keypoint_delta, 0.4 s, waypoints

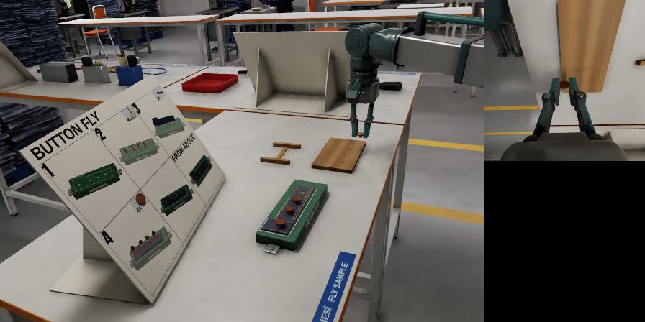R 276 404 955, 1 100 1, -90 0 44, 15. Base. Camera 468, -4 44 90, 100 8 0

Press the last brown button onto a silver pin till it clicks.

R398502375485499505512499492
